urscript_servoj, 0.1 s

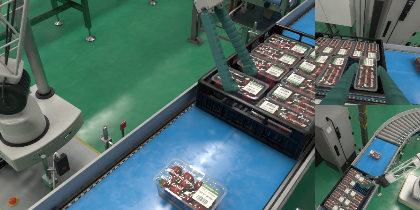R joints -48 16 107 -45 43 79, 771 495 120, 59 -6 -80, -3 -100 6, 107. Torso joints 180. Camera 1136 -400 856, -47 56 -68, 78 63 -1
servoj([-0.8367, 0.2863, 1.8681, -0.7880, 0.7437, 1.3771])
rq_move(111)
set_torso([0.180])

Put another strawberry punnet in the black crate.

servoj([-0.8334, 0.3008, 1.8904, -0.8051, 0.7188, 1.4052])
rq_move(121)
